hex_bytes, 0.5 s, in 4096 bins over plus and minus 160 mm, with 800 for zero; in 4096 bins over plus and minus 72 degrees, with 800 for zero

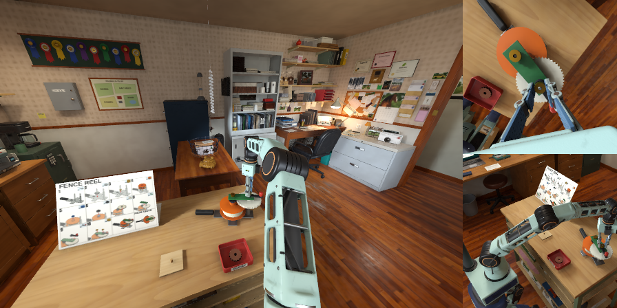R 96 517 698, 0 100 0, 40 0 92, 26. Camera 683, 0 39 92, 100 0 0

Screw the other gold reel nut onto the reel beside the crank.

8077FF7FE7FE801886E72
